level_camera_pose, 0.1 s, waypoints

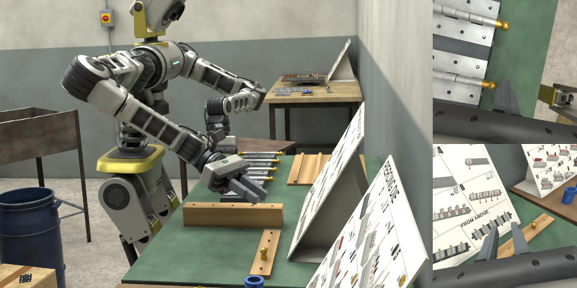R 70 396 1241, 69 41 -59, -65 0 -76, 24. L -22 470 1652, -7 94 -34, -98 -1 20, 0. Base. Camera 511, -1 22 98, 100 5 0
R517599560569541441435500424024 L494618663493594466402499520000 B500500500

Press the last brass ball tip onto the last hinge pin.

R512607548575534443439500421024 L494618663493594467402500519000 B499500500
